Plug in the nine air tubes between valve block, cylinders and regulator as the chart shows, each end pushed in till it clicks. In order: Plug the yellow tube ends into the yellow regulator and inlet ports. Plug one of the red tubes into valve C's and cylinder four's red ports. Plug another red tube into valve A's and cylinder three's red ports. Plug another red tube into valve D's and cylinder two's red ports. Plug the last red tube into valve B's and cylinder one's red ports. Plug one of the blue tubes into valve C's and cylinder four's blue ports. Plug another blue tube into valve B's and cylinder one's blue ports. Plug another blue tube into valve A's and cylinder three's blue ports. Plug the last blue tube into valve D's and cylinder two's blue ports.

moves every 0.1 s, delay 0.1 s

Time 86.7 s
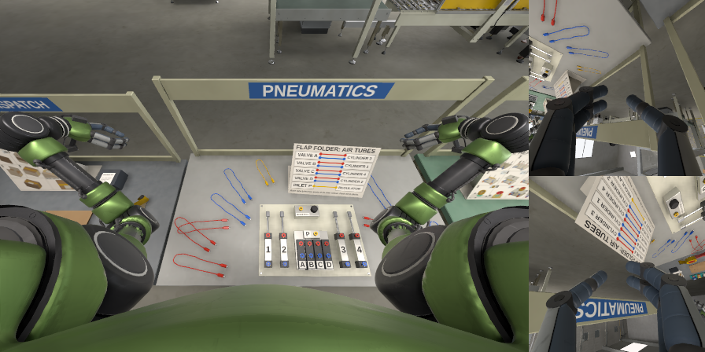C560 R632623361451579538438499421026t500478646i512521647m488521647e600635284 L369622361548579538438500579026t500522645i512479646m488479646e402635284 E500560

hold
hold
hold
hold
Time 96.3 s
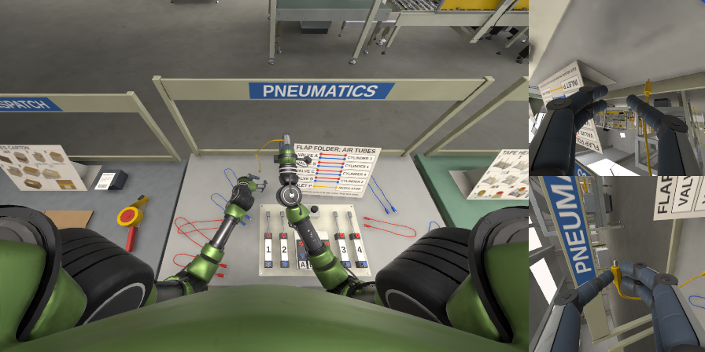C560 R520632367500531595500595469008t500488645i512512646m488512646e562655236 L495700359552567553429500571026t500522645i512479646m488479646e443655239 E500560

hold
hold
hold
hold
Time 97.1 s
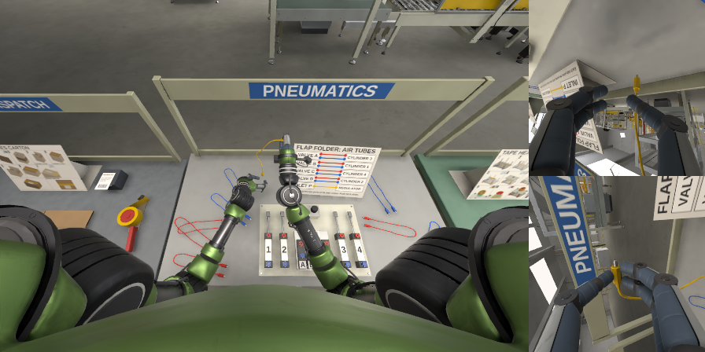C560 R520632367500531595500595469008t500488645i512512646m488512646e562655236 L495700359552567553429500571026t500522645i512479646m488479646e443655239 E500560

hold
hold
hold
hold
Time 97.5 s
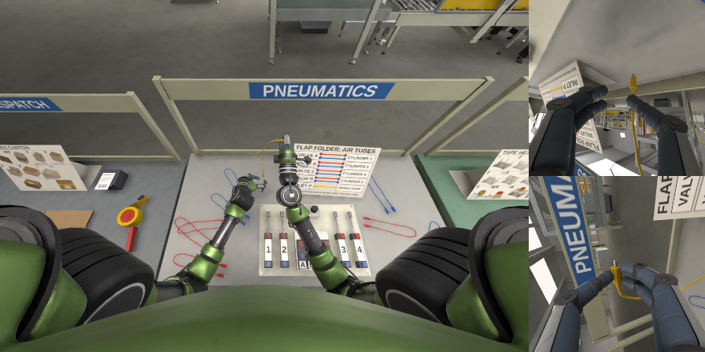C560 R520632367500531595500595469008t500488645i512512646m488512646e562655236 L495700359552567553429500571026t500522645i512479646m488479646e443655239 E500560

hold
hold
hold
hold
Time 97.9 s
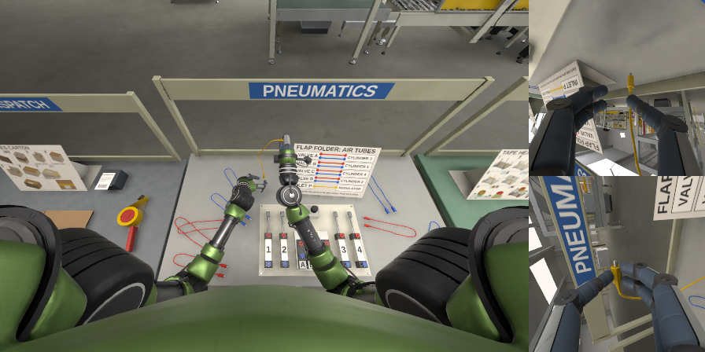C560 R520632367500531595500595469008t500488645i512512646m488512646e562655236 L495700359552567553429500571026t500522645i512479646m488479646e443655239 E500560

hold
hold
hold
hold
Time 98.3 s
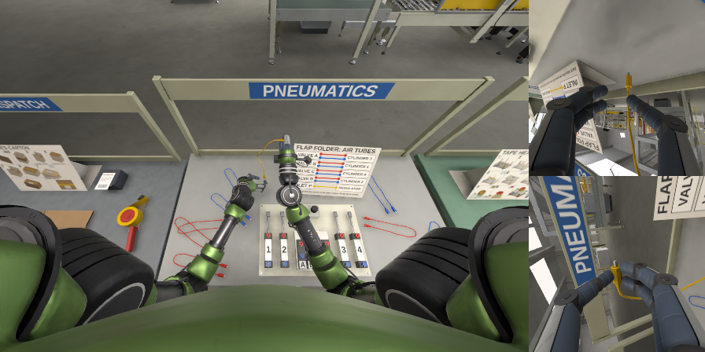C560 R520632367500531595500595469008t500488645i512512646m488512646e562655236 L495700359552567553429500571026t500522645i512479646m488479646e443655239 E500560

hold
hold
hold
hold
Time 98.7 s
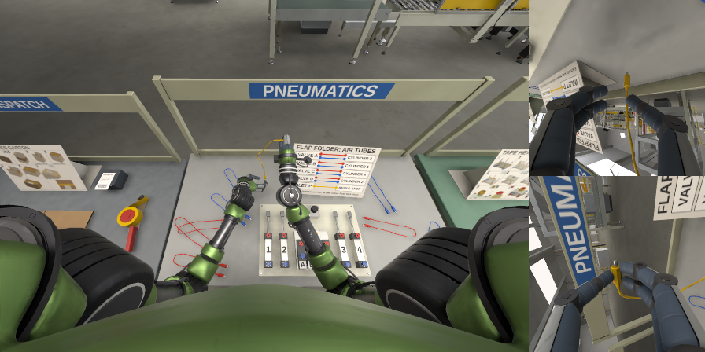C560 R520632367500531595500595469008t500488645i512512646m488512646e562655236 L495700359552567553429500571026t500522645i512479646m488479646e443655239 E500560

hold
hold
hold
hold
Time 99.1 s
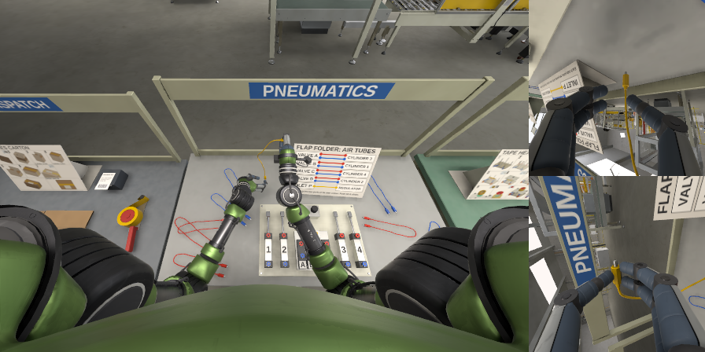C560 R520632367500531595500595469008t500488645i512512646m488512646e562655236 L495700359552567553429500571026t500522645i512479646m488479646e443655239 E500560

hold
hold
Rt500513495m500485494
hold
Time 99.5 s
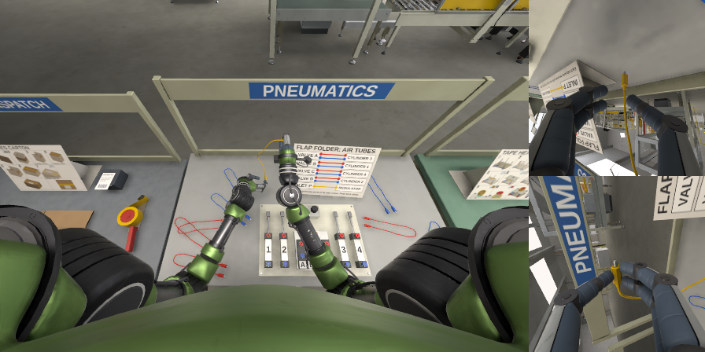C560 R520632367500531595500595469008t500488645i512512646m488512646e562655236 L495700359552567553429500571026t500522645i512479646m488479646e443655239 E500560

hold
L504510509502503498500
L508521519503505496500
L511526523503507495500
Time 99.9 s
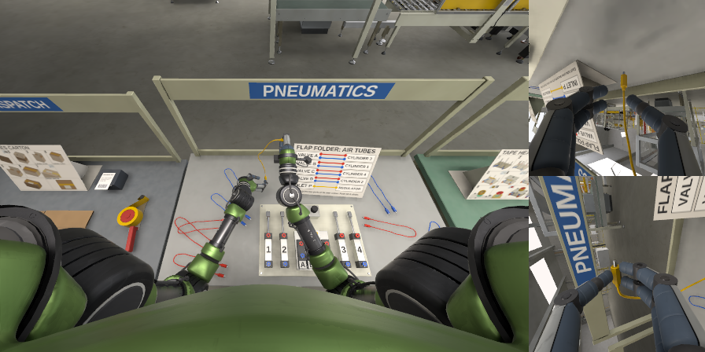C560 R520632367500531595500595469008t500487645i512512646m488512646e562655236 L496702361554566552430500572026t500522645i512479646m488479646e443655240 E500560

L512524521503506496500
L512518515502504498500
L510512510501502499500
L507506505
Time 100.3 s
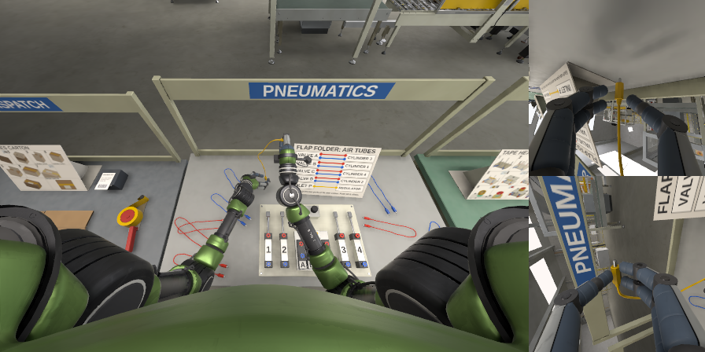C560 R520633367500531595500595469008t500487645i512512646m488512646e562655236 L500710368560562550435501576026t500522645i512479646m488479646e446655247 E500560

L504503502
hold
hold
hold
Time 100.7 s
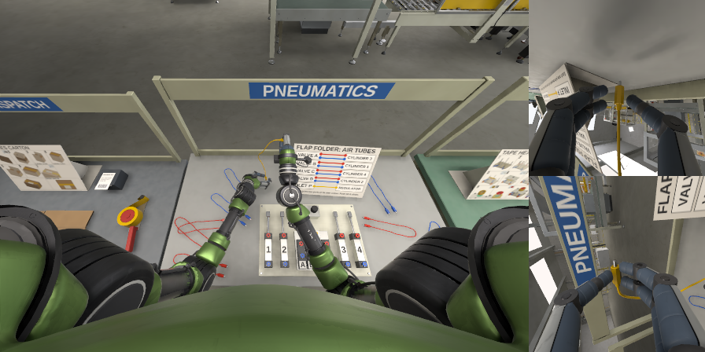C560 R520632367500531595500595469008t500487645i512512646m488512646e562655236 L502711369561562550436501576026t500522645i512479646m488479646e447655250 E500560

L499500500500500499500t500496500i500503500m500503500
L498500501501500498500t500495500i500504500m500504500
hold
Lt500495500i500504500m500504500
L499500499500500499500t500495500i500504500m500504500
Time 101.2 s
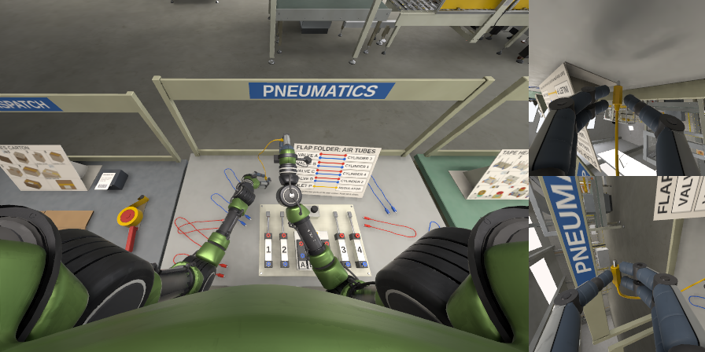C560 R520632367500531595500595469008t500487645i512512646m488512646e562655236 L502712370562560551436502577019t500518645i512482646m488482646e447655250 E500560

L500500499t500495500i500504500m500504500
Lt500495500i500504500m500504500
Lt500495500i500504500m500504500
Lt500501500i500501500m500504500
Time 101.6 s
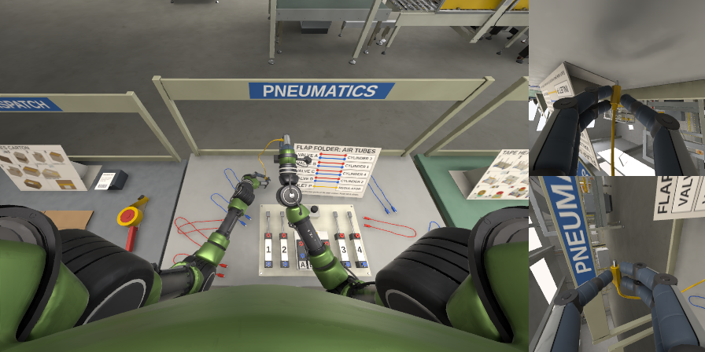C560 R520632367500531595500595469008t500487645i512512646m488512646e562655236 L502712370562560550436502577010t500513646i512486646m488486646e447655250 E500560

R501501499500500501500 L498497500501500501500t500496498i500503499m500502499
R509510497498501505500 L489486505504500505500t500490495i500507497m500507497
R517521496496501510500 L477472510509501510500t500483492i500511495m500510495
R524536496493501518500 L468455516514502517500t500484492i500512495m500511495
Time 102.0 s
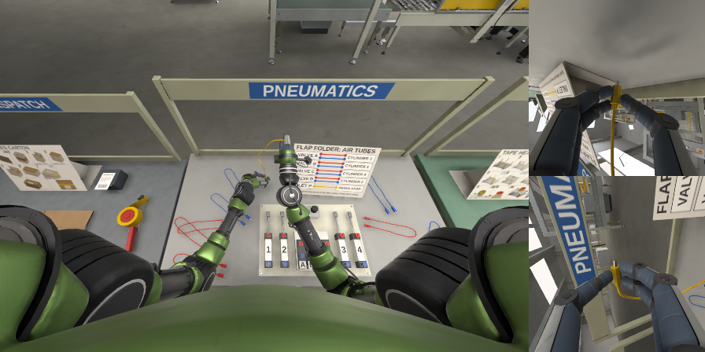C560 R521633367500531595499595469008t500487645i512512646m488511646e562654236 L501711370562560551436501577008t500512645i512487646m488487647e447655250 E500560

R524545497492501524500 L463444518517503523500t500485493i500513495m500512495
R516552500491500529500 L464435520519504528500t500486494
R506552504492499532500 L467432519520504532500
R494550509493498533500 L474430518520504535500
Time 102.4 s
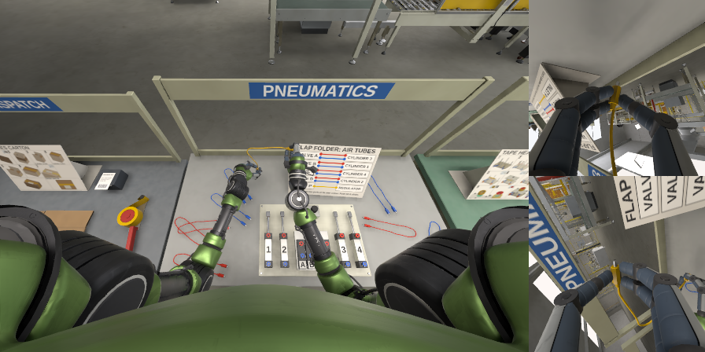C560 R528648366491539592474588460008t500487645i512512646m488511646e563654230 L488693377548564561442471576005t500509644i512487646m488488646e446655247 E500560

R486547511494497533500 L481430516520504536500
R480544512494497533500 L488428513519504537500
R477542512494497534500 L494428511519503537500
R474540513494497534500 L500425509519502537500
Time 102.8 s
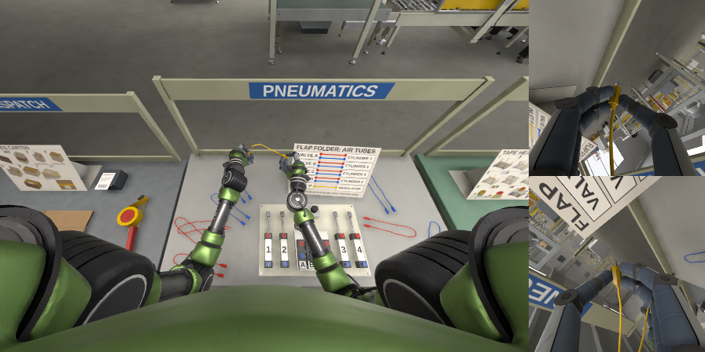C560 R525665370472539588444568452008t500487645i512512646m488511646e562654232 L480669383523563574468434567005t500509644i512488646m488488646e446655248 E500560

R473540513494497534500 L505425507519501537500
R470540514493497533500 L511423505519500535500
R468541515492498532500 L516424504518499533500
R468539514492499529500 L519428502517498528500
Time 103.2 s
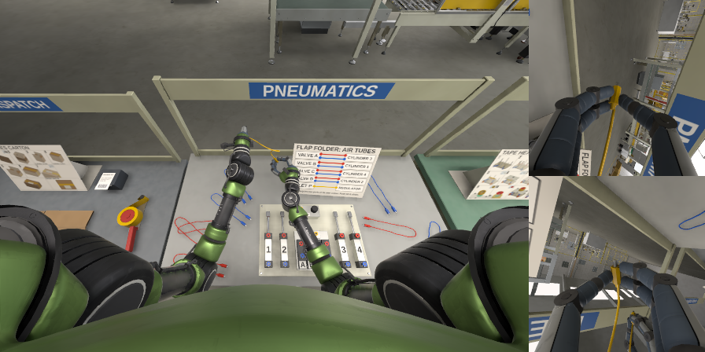C560 R515680375454530584424536446008t500487645i512512646m488511646e559655240 L481642386498550587504414550005t500509644i512488646m488488646e449655253 E500560

R470536513492499524500 L521434501515498523500
R474529510493499518500 L519446500513499516500
R480522508495499512500t500511496i500490496m500490496 L515459499509499511500
R488513504t500504499i500497499m500496499 L509476498506500506500
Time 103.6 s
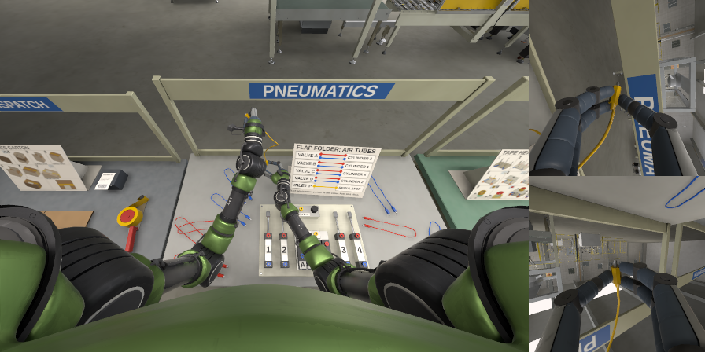C560 R504692380445521581418506443008t500487645i512512646m488511646e554655250 L487618387484531594530411534005t500509644i512488646m488488646e454654260 E500560

R494505501498500502500t500499500i500501500m500501500
Rt500498500i500502500m500502500
Rt500497500i500503500m500503500
Rt500496500i500504500m500504500
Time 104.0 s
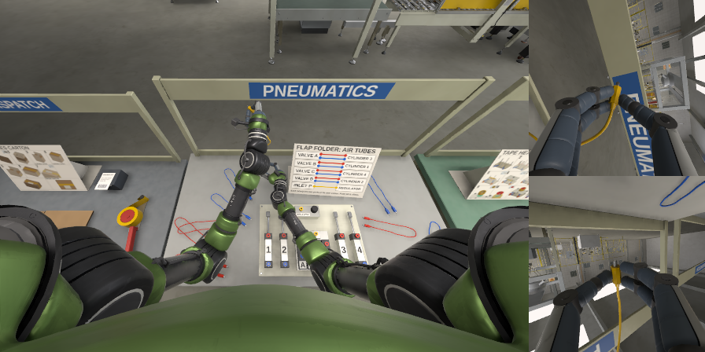C560 R500696381444521580418500443011t500485646i512513647m488513647e553655253 L490612387482525595535411530005t500509644i512488646m488488646e455653262 E500560

Rt500494500i500507500m500508500
Rt500495500i500506500
hold
Rt500498500
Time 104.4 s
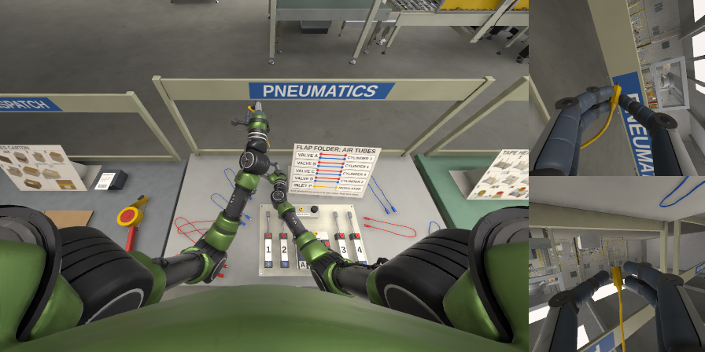C560 R500696381444521580418500443022t500480646i512519647m488519647e553655253 L489612388482525595535411530005t500509644i512488646m488488646e455653262 E500560

R500499498i500501500 Lt500488494i500513494
hold
R501499497
R505496492500501499500
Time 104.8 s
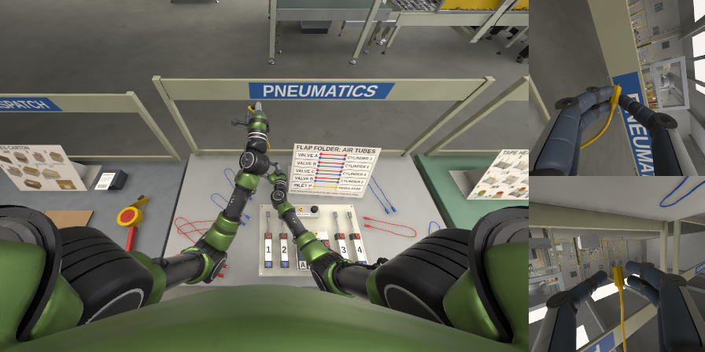C560 R501696381444521580418500443026t500478646i512521647m488521647e553655253 L489613387482525595535411530005t500510644i512488646m488488646e455653262 E500560

R508492487498502497500
R508489487495504493500
R506488489492505489500
R503488493488505488500
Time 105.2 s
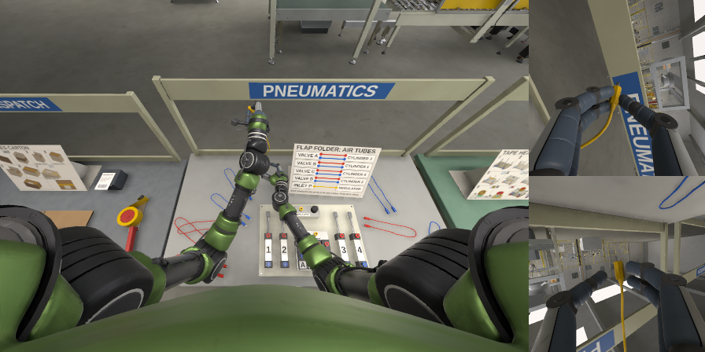C560 R503694378447525581417502445026t500478646i512521647m488521647e554655249 L489613387482525595535411530005t500510644i512488646m488488646e455653262 E500560

R502489495485504488500
R501488497483502489500
R500488497481499490500
R500487497480496491500
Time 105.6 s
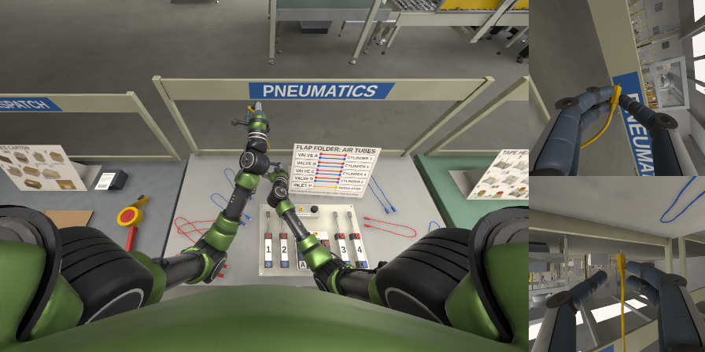C560 R504691377455542579414505449026t500478646i512521647m488521647e555655249 L489613388482525595535411530005t500510644i512488646m488488646e455653262 E500560

R500487497481494492500
R500490498486495495500
R500494498492497497500
R500497499
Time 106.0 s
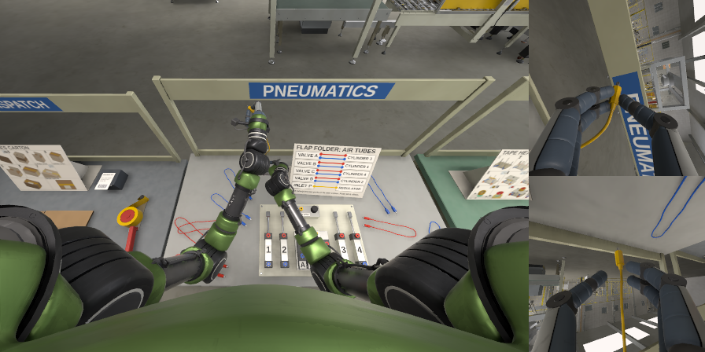C560 R504687375457564564417501444026t500478646i512521647m488521647e553655253 L489613388482525595535411530005t500510644i512488646m488488646e455653262 E500560

hold
Lt500488495m500513494
hold
hold
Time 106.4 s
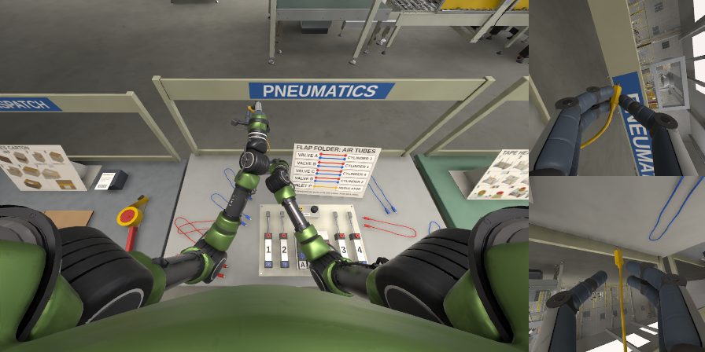C560 R504686375457566561418500443026t500478646i512521647m488521647e552655254 L489613387482525595535411530005t500510644i512488646m488488646e455653262 E500560

R498509500509496501500
R494517501516492503500
R491522503516491503500
R490517506510494503500
